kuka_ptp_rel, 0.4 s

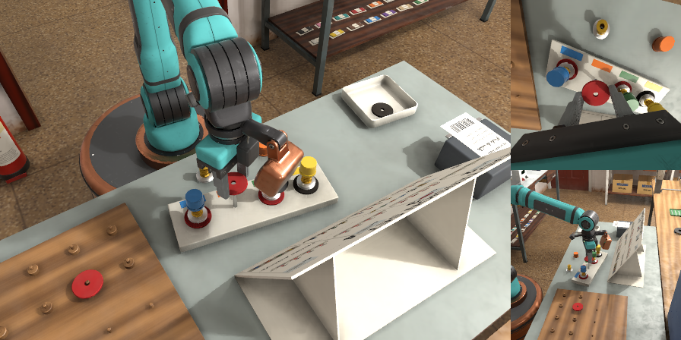R joints 33 2 99 0 78 -32, 578 -338 99, 0 0 -100, 2 100 0, 47. Camera 866 -693 664, -36 54 -76, 83 55 -1

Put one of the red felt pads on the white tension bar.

PTP_REL {A1 0.07, A2 0.10, A3 0.74, A4 0.00, A5 -0.85, A6 -0.07}
GRIP(37.3)
